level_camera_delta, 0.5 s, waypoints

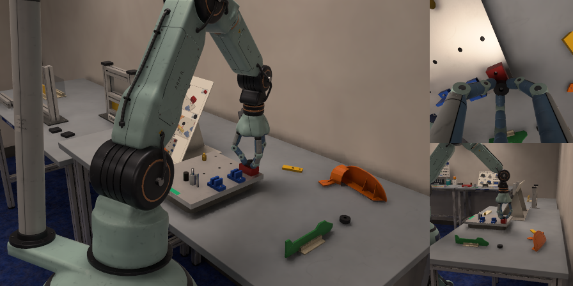R 112 528 1141, 1 100 0, 98 -1 -21, 20, tips 0 -19 145, 15 9 145, -17 7 145. Base. Camera 612, 0 38 92, 100 -1 0

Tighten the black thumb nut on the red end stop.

R501499499501621500485t500517491i478488486m524489485 B500500500
